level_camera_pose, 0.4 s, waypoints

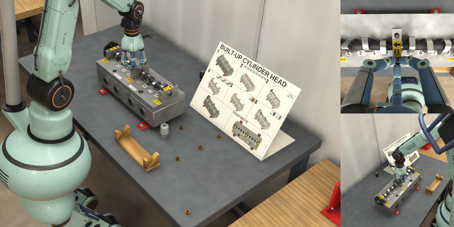R -138 982 1537, 0 100 0, 14 0 -99, 9, tips 0 -12 144, 11 7 145, -11 6 145. Base. Camera 1988, 1 62 78, 100 -1 0
R465746634500600500514500401009t500500500i500500500m500500500 B500500500

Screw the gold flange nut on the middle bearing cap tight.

R468740632500600500515500401016t500497500i503502500m497501500
